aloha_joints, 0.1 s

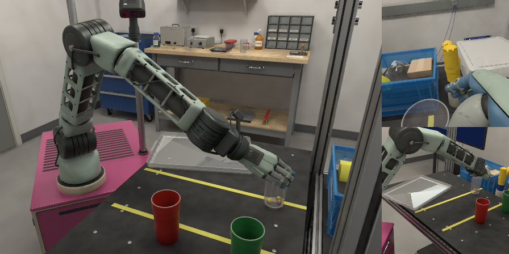R joints -18 29 16 93 65 25 -30, 852 414 129, -28 66 -70, 92 38 -1, 81, tips 13 -10 103, 18 89 104, 3 89 105, -11 90 102, -24 88 86. Camera 1380 -33 528, -85 34 -39, 37 93 0
[-0.308, 0.499, 0.288, 1.627, 1.137, 0.436, -0.528, 1.00, 0.013, -0.010, 0.103, 0.018, 0.089, 0.104, 0.003, 0.089, 0.105, -0.011, 0.090, 0.102, -0.024, 0.088, 0.086]

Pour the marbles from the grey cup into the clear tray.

[-0.315, 0.525, 0.323, 1.640, 1.179, 0.382, -0.575, 1.00, 0.013, -0.010, 0.103, 0.018, 0.089, 0.104, 0.003, 0.089, 0.105, -0.011, 0.090, 0.102, -0.024, 0.088, 0.086]
